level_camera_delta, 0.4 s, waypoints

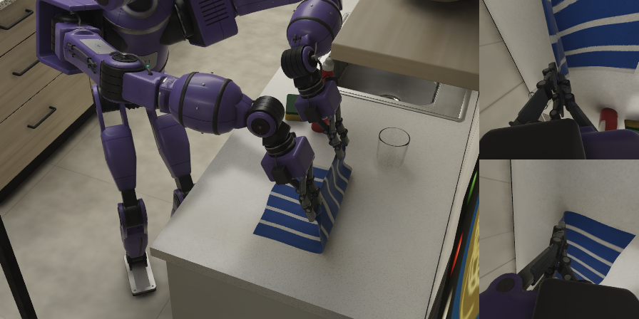R 169 964 965, 46 87 -18, -81 49 31, 0. L 256 964 1181, 46 87 -18, -81 49 32, 0. Camera 1068, 0 65 76, 100 0 0

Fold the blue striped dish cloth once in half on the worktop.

R411575532520500549500 L412575531519500550504
